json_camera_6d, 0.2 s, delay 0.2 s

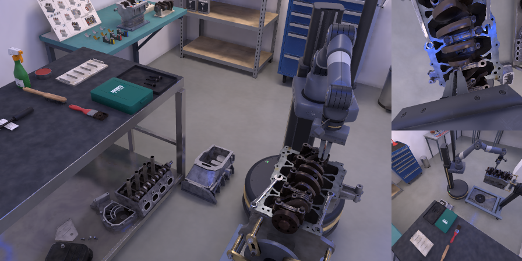R 427 80 1288, -2 81 59, -89 -28 35, 5. Base. Camera 1864, 2 -80 -60
{"arm": {"position": [0.427, 0.080, 1.288], "rotation": [-0.449, 0.517, -0.729, -0.893, -0.279, 0.352], "gripper": 0.005}, "base": [0.000, 0.000, 0.000]}

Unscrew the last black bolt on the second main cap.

{"arm": {"position": [0.427, 0.076, 1.284], "rotation": [-0.483, 0.514, -0.709, -0.875, -0.299, 0.380], "gripper": 0.022}, "base": [0.000, 0.000, 0.000]}
